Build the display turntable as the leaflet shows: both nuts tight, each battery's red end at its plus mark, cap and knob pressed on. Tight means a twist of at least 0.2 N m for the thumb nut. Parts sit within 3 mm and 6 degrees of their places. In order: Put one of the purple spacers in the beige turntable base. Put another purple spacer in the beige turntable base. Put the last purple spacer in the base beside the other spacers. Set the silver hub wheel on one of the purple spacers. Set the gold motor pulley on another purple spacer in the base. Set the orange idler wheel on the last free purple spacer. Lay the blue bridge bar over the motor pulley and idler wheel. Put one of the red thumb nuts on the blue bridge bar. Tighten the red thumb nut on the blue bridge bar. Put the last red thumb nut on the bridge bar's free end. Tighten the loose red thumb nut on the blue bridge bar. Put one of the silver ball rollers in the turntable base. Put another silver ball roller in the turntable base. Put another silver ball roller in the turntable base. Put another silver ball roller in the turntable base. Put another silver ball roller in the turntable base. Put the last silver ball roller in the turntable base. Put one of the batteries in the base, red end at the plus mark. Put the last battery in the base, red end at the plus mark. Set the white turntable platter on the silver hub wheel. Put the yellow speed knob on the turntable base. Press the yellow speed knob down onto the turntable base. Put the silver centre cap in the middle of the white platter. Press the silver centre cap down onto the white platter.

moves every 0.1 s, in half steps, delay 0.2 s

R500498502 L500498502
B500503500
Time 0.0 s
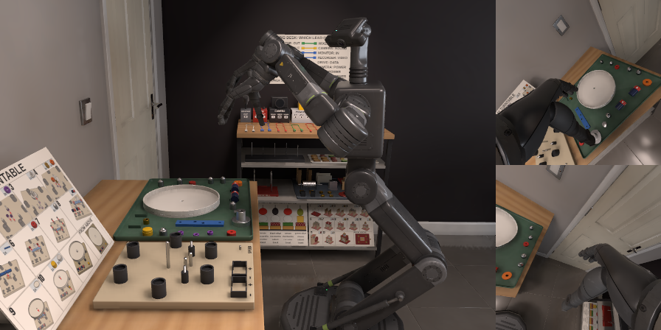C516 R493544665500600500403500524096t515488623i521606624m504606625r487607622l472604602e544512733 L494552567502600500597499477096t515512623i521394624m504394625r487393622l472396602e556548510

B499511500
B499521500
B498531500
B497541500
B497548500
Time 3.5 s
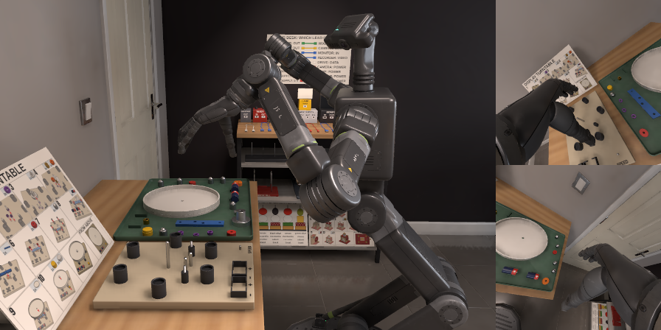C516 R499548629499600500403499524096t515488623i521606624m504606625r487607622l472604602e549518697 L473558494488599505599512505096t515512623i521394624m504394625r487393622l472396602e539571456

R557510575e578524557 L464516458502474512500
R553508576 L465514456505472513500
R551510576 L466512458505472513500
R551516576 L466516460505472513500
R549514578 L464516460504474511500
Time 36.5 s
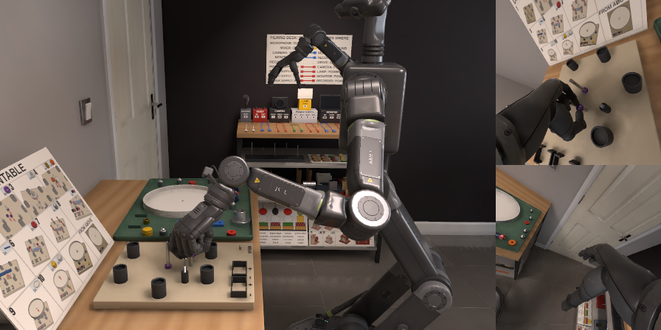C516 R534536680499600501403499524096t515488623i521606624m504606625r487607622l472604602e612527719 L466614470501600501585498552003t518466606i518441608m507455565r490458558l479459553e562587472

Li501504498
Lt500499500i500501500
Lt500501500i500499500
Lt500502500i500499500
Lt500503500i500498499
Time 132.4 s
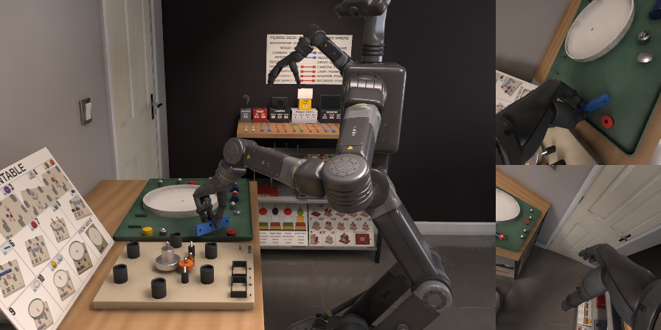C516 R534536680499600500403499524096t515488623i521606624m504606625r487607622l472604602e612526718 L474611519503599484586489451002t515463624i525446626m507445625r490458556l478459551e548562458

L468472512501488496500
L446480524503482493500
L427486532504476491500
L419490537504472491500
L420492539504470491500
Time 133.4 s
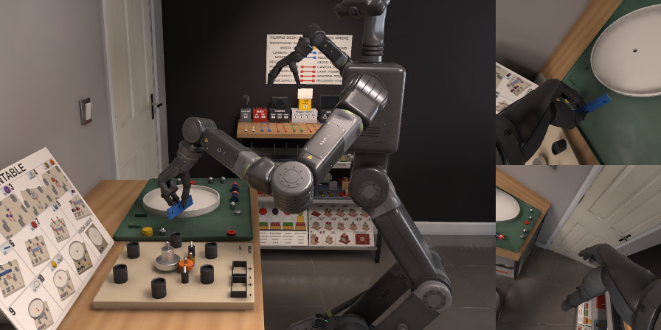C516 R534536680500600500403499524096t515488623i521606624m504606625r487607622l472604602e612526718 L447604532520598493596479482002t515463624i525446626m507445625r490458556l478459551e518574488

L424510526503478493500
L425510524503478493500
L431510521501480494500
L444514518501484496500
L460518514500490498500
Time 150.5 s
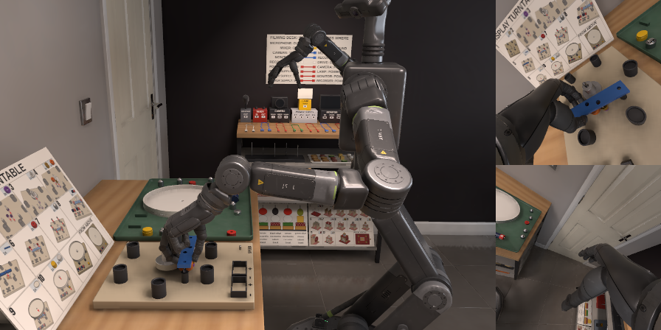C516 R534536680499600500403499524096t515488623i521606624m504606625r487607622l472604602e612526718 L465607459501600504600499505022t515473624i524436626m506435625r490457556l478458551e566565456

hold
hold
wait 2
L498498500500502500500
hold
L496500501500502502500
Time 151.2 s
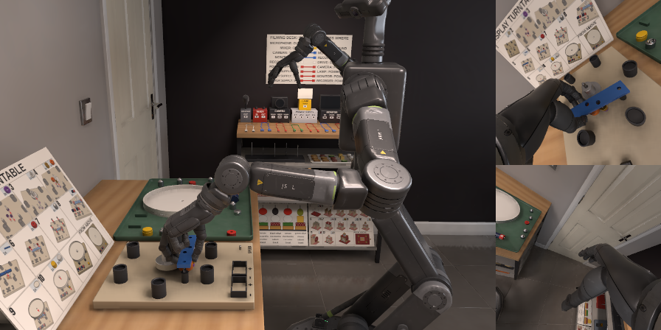C516 R534536680499600500403499524096t515488623i521606624m504606625r487607622l472604602e612526718 L464607460501600504600499505022t515473624i524436626m506435625r490457556l478458551e565565456

hold
L498500502
hold
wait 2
L498500502
hold
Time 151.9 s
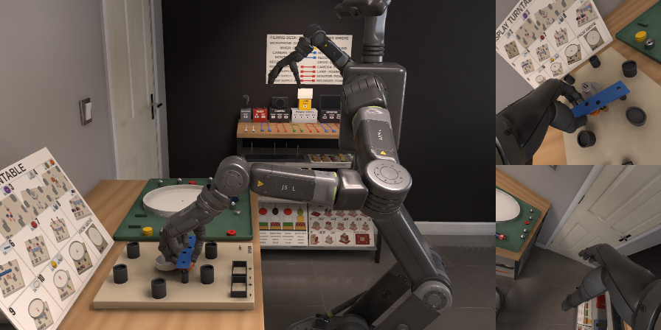C516 R534536680499600500403499524096t515488623i521606624m504606625r487607622l472604602e612526718 L464607460500600504600500504022t515473624i524436626m506435625r490457556l478458551e566565456

L500500502
hold
L500500500
hold
hold
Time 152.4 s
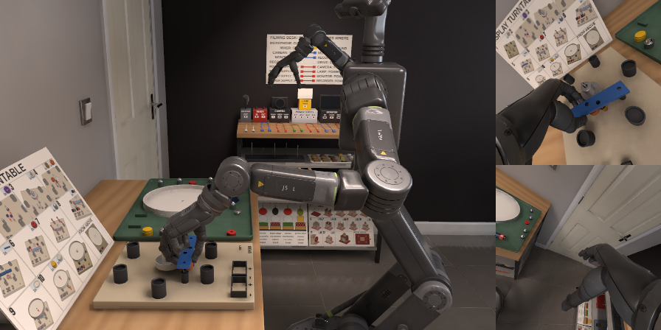C516 R534536680499600500403499524096t515488623i521606624m504606625r487607622l472604602e612526718 L464608460500600504600500504022t515473624i524436626m506435625r490457556l478458551e566566456

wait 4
L498500502
Lt504478494i498514496
L498502500
hold
L500502500
hold
L500500502
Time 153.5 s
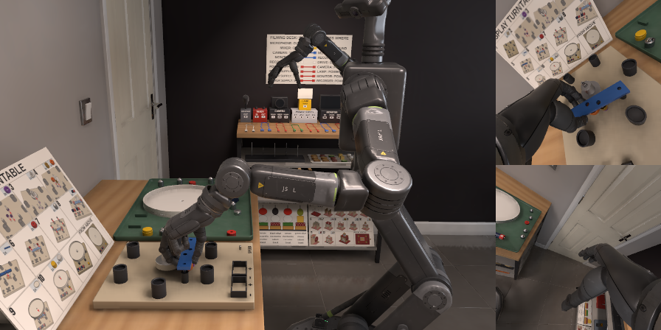C516 R534536680499600500403499524096t515488623i521606624m504606625r487607622l472604602e612526718 L464608460500600504600500504022t516473625i524436626m506435625r490457556l478458551e566566456

L500500502
hold
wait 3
L498500502502500500500
L498502502t502478493i497514495
L498504502
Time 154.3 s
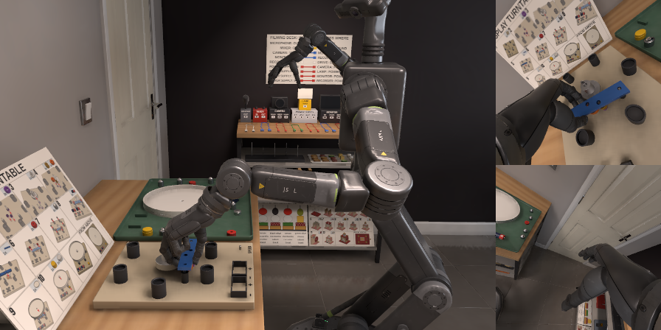C516 R534536680499600500403499524096t515488623i521606624m504606625r487607622l472604602e612526718 L465609460500600504600500504022t516473625i524436626m506435625r490457556l478458551e566566456

L498506502
L498506500500502500500
L498506500
L496504501
L496504503
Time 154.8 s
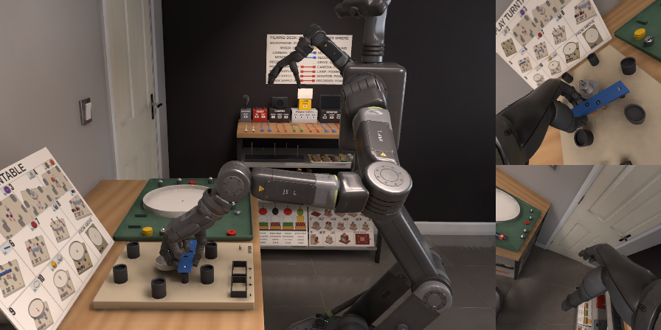C516 R534536680499600500403499524096t515488623i521606624m504606625r487607622l472604602e612526718 L465610460500600505600500503022t515473625i523436626m506435625r490457556l478458551e566567457

hold
hold
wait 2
Lt501488497i499507498m500504499
Lt500499500i500501500m500501500
Lt500501500i500499500m500499500
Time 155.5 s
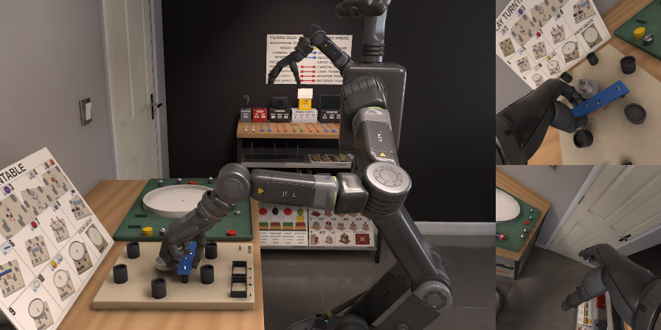C516 R534536680499600500403499524096t515488623i521606624m504606625r487607622l472604602e612526718 L464611460500600505600500503022t515473625i523436626m506436625r490457556l478458551e566567457

L500500500t500501500i500498500m500498500
Lt500501500i500498500m500498500
Lt500502500i500498500m500497500
Lt500507500i500492500m500492500r500502503l501502502
Lt500505499i500493499m500494499r500503504l501502503
Lr500502506l500502505
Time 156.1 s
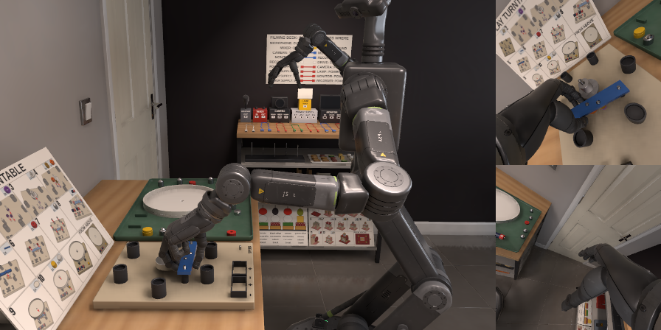C516 R534536680499600500403499524096t515488623i521606624m504606625r487607622l472604602e612526718 L464611460500600505600500503030t515477625i523432626m506432625r490457556l478458551e566567457

Lm500499500l500501504
hold
Lr500500502l501500502
Lr500500502
Lr500500502l500500502
Lt500499500r500500502
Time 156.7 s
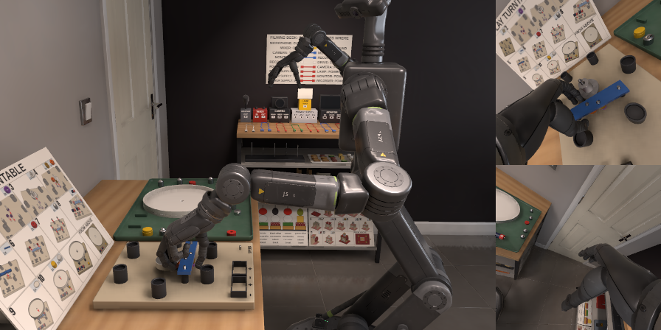C516 R534536680499600500403499524096t515488623i521606624m504606625r487607622l472604602e612526718 L464611460500600505600500503040t515481624i523426625m506426625r490460564l479461558e566567457

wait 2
L498490502
L498480502
L498464502496500499500
L499454504494500499500
L503450514494502499500
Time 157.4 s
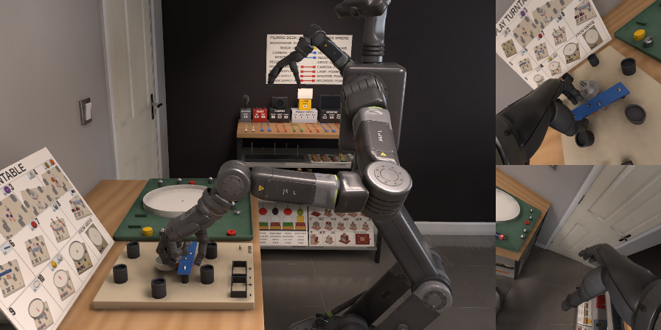C516 R534536680499600501403499524096t515488623i521606624m504606625r487607622l472604602e612526718 L464608460500600505600499503039t515480624i523426625m506426625r490460566l478461559e566566456

L511456526495502497500
L523464545498504498500
L531474559498506500500
L536490573500508500500
L533496581500508498500
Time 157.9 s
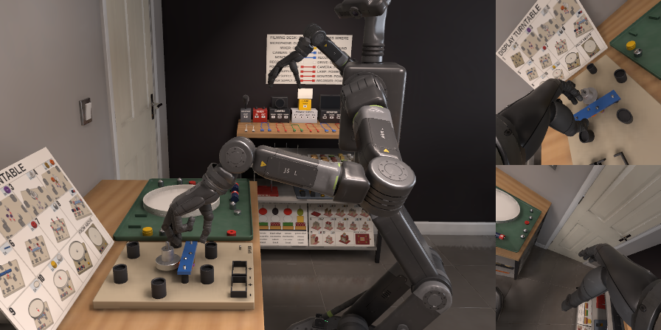C516 R534536680499600501403499524096t515488623i521606624m504606625r487607622l472604602e612526719 L469597468501600501600499500039t515480624i523426625m506426625r490460566l478461559e568565455

L532502586500506498500e510504500
L529502588500504500500
L529508588502504500500
L529512590502506500500
L529516588500506498500
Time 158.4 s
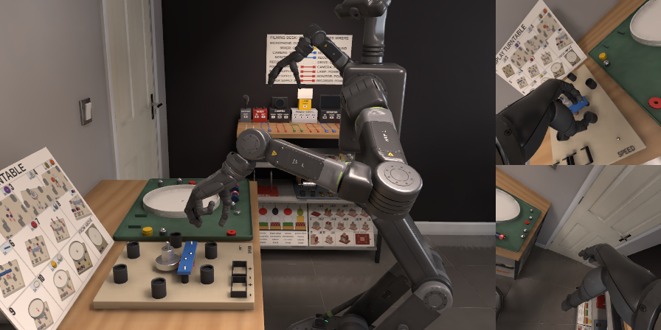C516 R535536680499600500403499524096t515488623i521606624m504606625r487607622l472604602e611527719 L478598490501600500600499495039t515480624i523426625m506426625r490460566l478461559e571567456

L529518588500504498500
L525518581500504500500
L521522571
L515530556502502500500
L508538545
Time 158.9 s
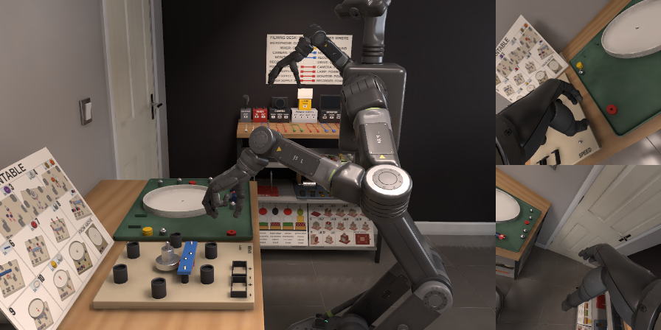C516 R535536680499600500403499524096t515488623i521606624m504606625r487607622l472604602e611527719 L485603511501600500600499491039t515480624i523426625m506426625r490460566l478461559e567569458

L506540533
L505536526
L503530516
L499524508
L499516504
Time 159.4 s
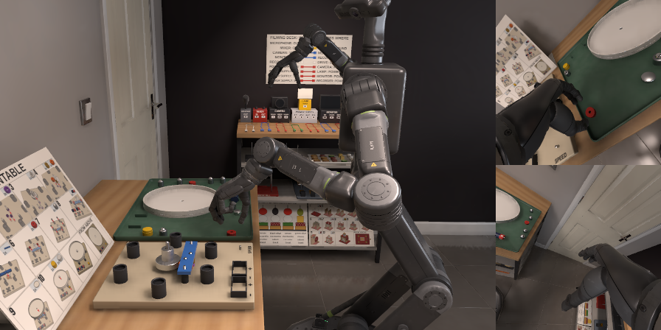C516 R534536680499600500403499524096t515488623i521606624m504606625r487607622l472604602e611527719 L487612519501600501600499491039t515480624i523426625m506426625r490460566l478461559e566575461

L498510502
hold
hold
hold
hold
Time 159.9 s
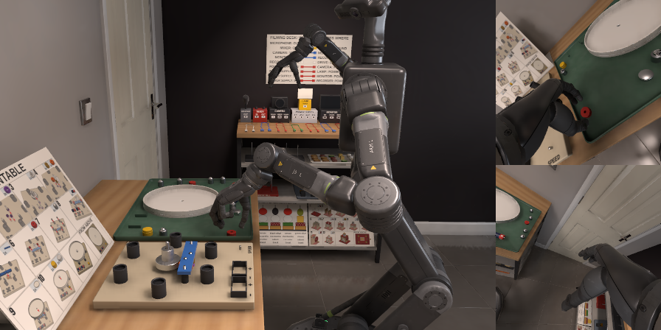C516 R535536680499600500403499524096t515488623i521606624m504606625r487607622l472604602e611527719 L487615520501600501600499491039t515480624i523426625m506426625r490460566l478461559e567577462

hold
L498500498
hold
L498500498
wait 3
L498504500
L500508500
L498514500
L498516500
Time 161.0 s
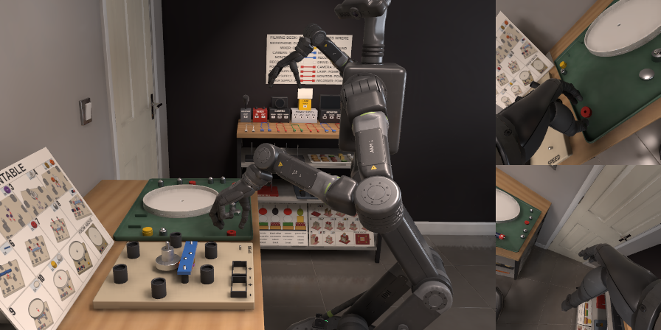C516 R535536680499600500403499524096t515488623i521606624m504606625r487607622l472604602e611527719 L487615520501600501600499491039t515480624i523426625m506426625r490460566l478461559e567577462

L498516500
L498516500
L498512500
L498508500
hold
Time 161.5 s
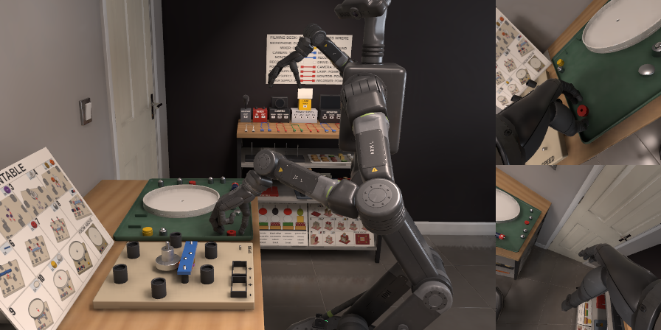C516 R535536680499600500403499524096t515488623i521606624m504606625r487607622l472604602e611527719 L487619520501600501600499491039t515480624i523426625m506426625r490460566l478461559e568578463

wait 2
Lt500496500i501504500m500505500
hold
Lt500496500i500504500m500505500
Lt500496500i500504500m500505500
Li500504500m500505500
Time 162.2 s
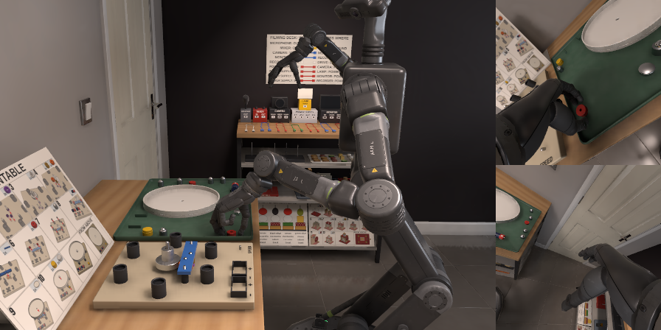C516 R535536680499600500403499524096t515488623i521606624m504606625r487607622l472604602e611527719 L487620520501600501600499491032t515477624i524430625m506430625r490460566l478461559e568578463

Lt500497500i500504500m500505500
Lt500497500i500504500m500505500
Lt500496500i500504500m500505500
Lt500501500i500504500m501500500
Li500505500m500499499
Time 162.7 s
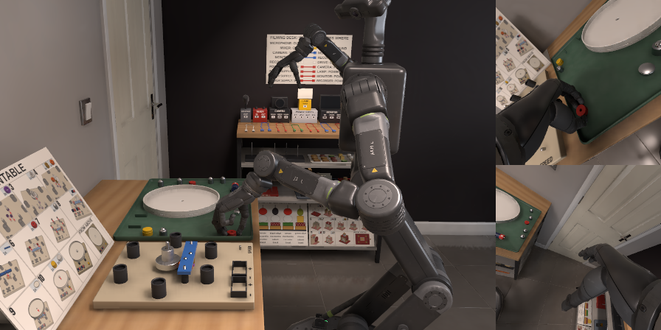C516 R535536680499600500403499524096t515488623i521606624m504606625r487607622l472604602e611527719 L487620520501600501600499491022t515473624i524436625m506437626r490460566l478461559e568578463

Lt500494499i499501500m500503499
Lt501485497i499503499m499507498r500500498l500499498
Lt501486497r500500497l501500497
Lt501486496i499506498m500507497l501499497
Lm500508497r500500497l501499498
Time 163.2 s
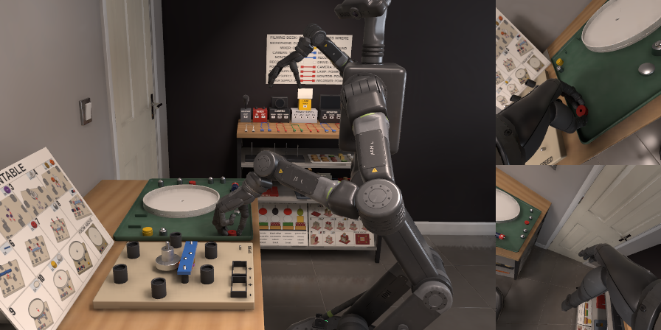C516 R535536680499600500403499524096t515488623i521606624m504606625r487607622l472604602e611527719 L487620520501600501600499491019t515472624i524437626m506438625r490460565l478461558e568578463

Lr500500497l500500498
Ll500500498
Li499506498r500499497l500500498
hold
Lr500499497l500499498
hold
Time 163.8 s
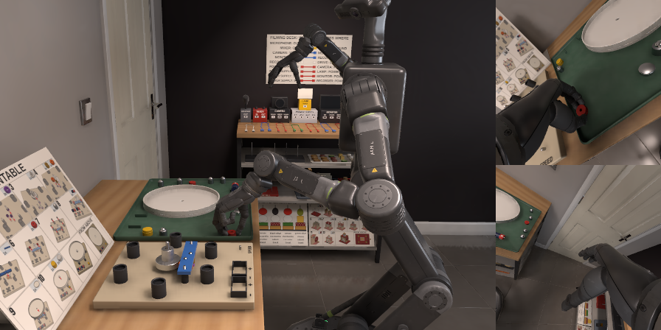C516 R535536680499600500403499524096t515488623i521606624m504606625r487607622l472604602e611527719 L487620520501600501600499491018t516471624i524438625m506439625r490459558l479460553e568578463

hold
L498492500t500487497r500499499l500499499
L498484500
L496474499e488484490
L495468495500496500500t500486496r500499499
L494464487500490500500
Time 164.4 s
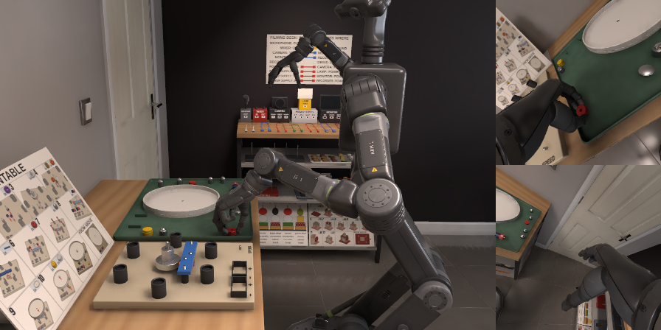C516 R535536680499600500403499524096t515488623i521606624m504606625r487607622l472604602e611527719 L487617520501600501600499491018t516472624i524438625m506439625r490458557l478458551e567577462

L490466481500482500500
L491472473500472498500
L489478465500466498500
L491478463500466500500
L491478463500466500500
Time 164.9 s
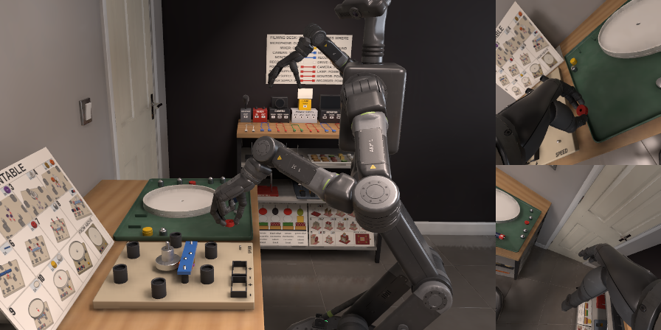C516 R535536680499600500403499524096t515488623i521606624m504606625r487607622l472604602e611527719 L486609514501600501599498510018t515471624i524438625m506439625r490457556l478458551e565577462

L489478465500464500500m500508496
L485478464498464500500
L486478466498464498500t500485496i499506498
L486478466500464498500
L485476464500464500500t500484495i499507498m499509497
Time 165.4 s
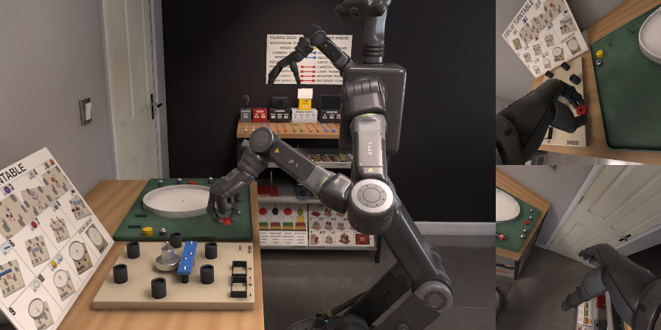C516 R535536680499600500403499524096t515488623i521606624m504606625r487607622l472604602e611527719 L483604505501600501591499541018t515471624i524438625m506439625r490457556l478458551e562579465

L487476464500464500500
L488482466500466500500
L487486464498466498500m500509496
L487492464498464498500
L485496464500464500500e477498506
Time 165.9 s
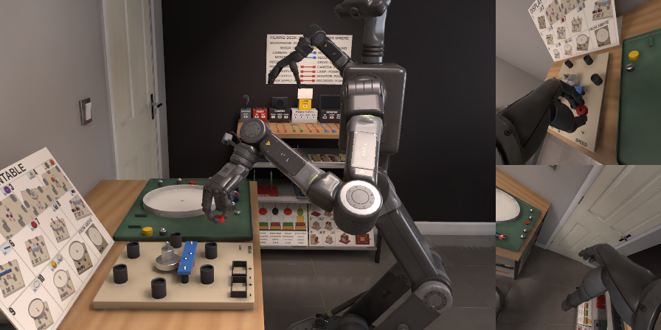C516 R534536680499600500403499524096t515488623i521606624m504606625r487607622l472604602e611527719 L480599496500600502574499568018t515471624i524438625m506439625r490457556l478458551e555580467

L483498463500464500500
L482498461500466500500
L481500465500466500500e476492502
L482502467500466500500e474462480
L483498464498464500500t499483495m500510496e471434463
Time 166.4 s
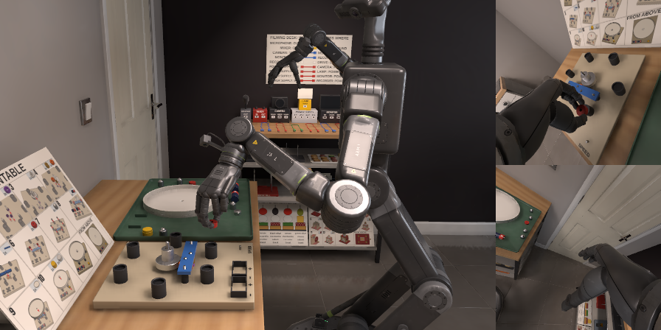C516 R534536680499600500403499524096t515488623i521606624m504606625r487607622l472604602e612527719 L476598486500600502549498587018t515471624i524438625m506439625r490457556l478458551e550580469

L485496462498464500500t500482494i499508497m500510495e472424460
L485496462500464500500t500481494m500511495e474432470
L487496462500464500500e474442480
L487498464500464500500e475448486
L486496466500464500500e474452491
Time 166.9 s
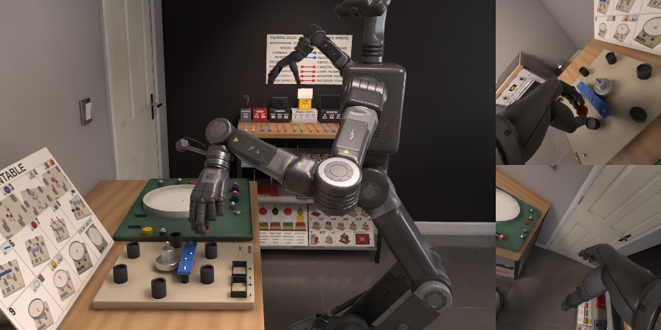C516 R534536680499600500403499524096t515488623i521606624m504606625r487607622l472604602e612527719 L472598477499600501518499598017t515471624i524438625m507439625r490457556l478458551e543564461

L485498464500466500500e475458495
L485500462500466500500e475468498
L485502462500464500500e476474502
L485500462500464500500e474476505
L485500464500466500500e477478506
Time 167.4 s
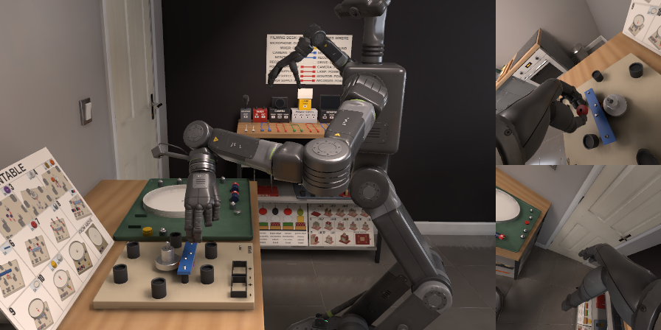C516 R534536680500600500403499524096t515488623i521606624m504606625r487607622l472604602e612527719 L468598467499600501486499599017t515471624i524438625m507439625r490457556l478458551e536554460

L486502468500470500500e479484508
L489506472500474500500
L491510473500480500500
L492510477500486500500
L492508481500490500500
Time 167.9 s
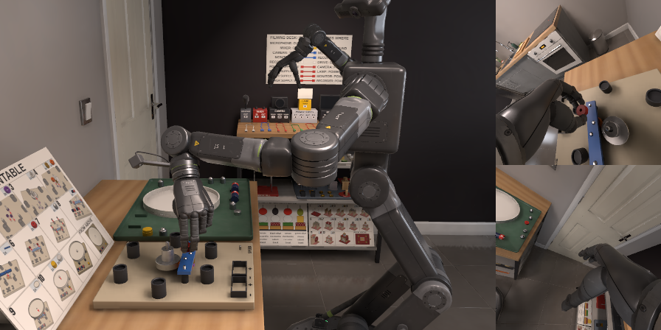C516 R534536680499600500403499524096t515488623i521606624m504606625r487607622l472604602e612526718 L465600459499600501461499592017t515471624i524438625m507439625r490457556l478458551e531551462

L495508487500492500500
L498506490
L499502496498498500500
hold
hold
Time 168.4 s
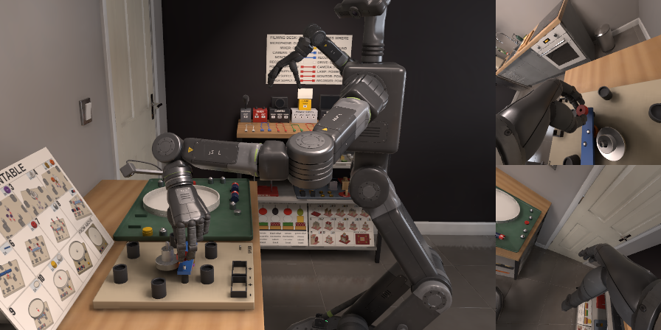C516 R534536680500600500403499524096t515488623i521606624m504606625r487607622l472604602e612526718 L464602455499600501455499590017t515471624i524438625m507439625r490457556l478458551e529552463

hold
hold
L500498502
Lt502481494i498507498
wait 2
L502500502
L504502501
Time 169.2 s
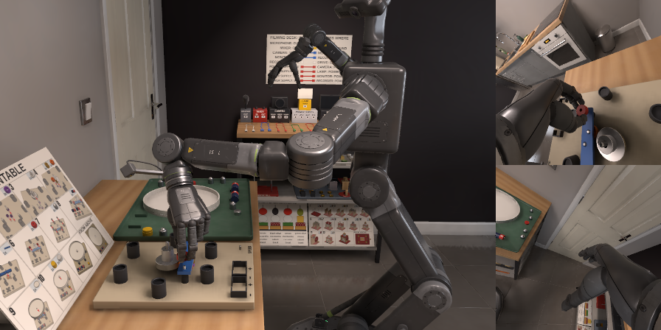C516 R534536680500600500403499524096t515488623i521606624m504606625r487607622l472604602e612526718 L464602455499600501455499589018t516471624i524438625m507439625r490457556l478458551e529552463

L504506499
L504508499
L504508499
L502508502
L500508502
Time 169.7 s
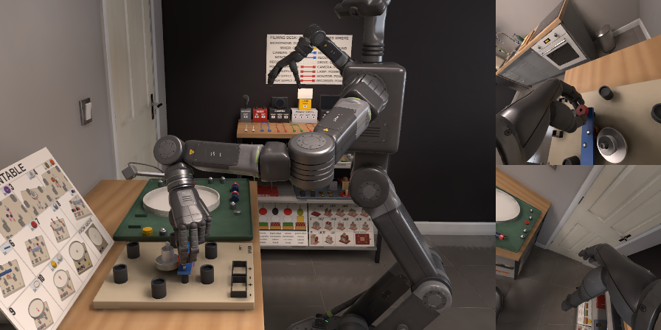C516 R534536680500600500403499524096t515488623i521606624m504606625r487607622l472604602e612526718 L465603455499600500455499589018t516471624i524438625m507439625r490457556l478458551e530553463

L500506502
L500504500
L500502500
hold
hold
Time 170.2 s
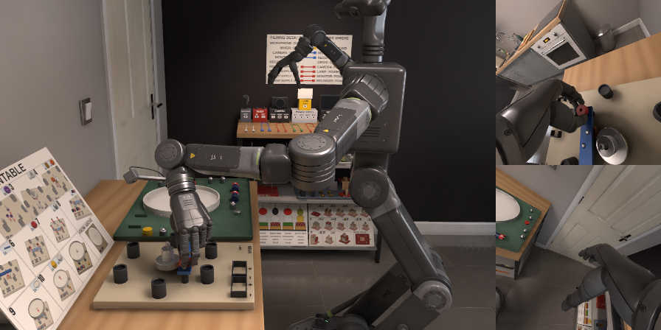C516 R534536680500600500403499524096t515488623i521606624m504606625r487607622l472604602e612526718 L465605455499600501455499589018t516471624i524438625m507439625r490457556l478458551e531553463

Lt500481495m499511495
hold
hold
hold
L498500502
hold
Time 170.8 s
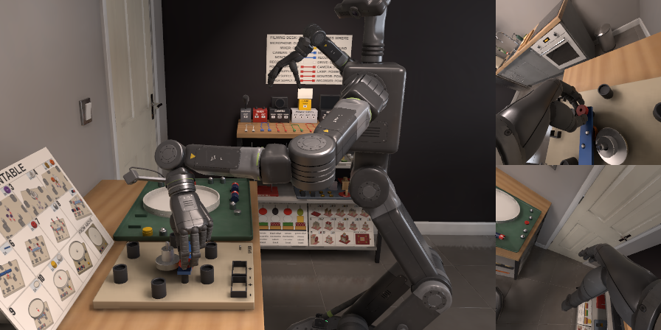C516 R534536680500600500403499524096t515488623i521606624m504606625r487607622l472604602e612526718 L465606455499600501455499589017t516471625i523438625m506439625r490457556l478458551e531553463

L498502502
L498502500
L498504500
L498504500t499481494
L498504500
hold
